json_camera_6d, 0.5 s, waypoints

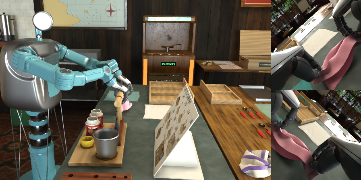R -86 73 1577, -2 93 36, 100 -1 8, 1, tips 15 34 123, 21 53 124, 3 48 125. L -72 31 1728, -3 98 20, -97 -8 22, 6, tips 12 -38 123, 20 -50 125, 4 -68 124. Base. Camera 601, 1 -96 -28
{"right": {"position": [-0.086, 0.073, 1.577], "rotation": [-0.078, -0.356, 0.931, 0.997, -0.009, 0.080], "gripper": 0.001, "thumb": [0.015, 0.034, 0.123], "index": [0.021, 0.053, 0.124], "middle": [0.003, 0.048, 0.125]}, "left": {"position": [-0.072, 0.031, 1.728], "rotation": [-0.231, 0.188, -0.955, -0.972, -0.076, 0.220], "gripper": 0.006, "thumb": [0.012, -0.038, 0.123], "index": [0.020, -0.050, 0.125], "middle": [0.004, -0.068, 0.124]}, "base": [0.000, 0.000, 0.000]}

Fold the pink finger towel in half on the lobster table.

{"right": {"position": [-0.087, 0.073, 1.578], "rotation": [-0.195, -0.454, 0.869, 0.980, -0.048, 0.195], "gripper": 0.000, "thumb": [0.016, 0.046, 0.120], "index": [0.021, 0.047, 0.122], "middle": [0.004, 0.042, 0.123]}, "left": {"position": [-0.085, 0.052, 1.702], "rotation": [-0.298, 0.085, -0.951, -0.952, -0.097, 0.289], "gripper": 0.000, "thumb": [0.016, -0.051, 0.119], "index": [0.020, -0.039, 0.120], "middle": [0.004, -0.068, 0.124]}, "base": [0.000, 0.000, 0.000]}
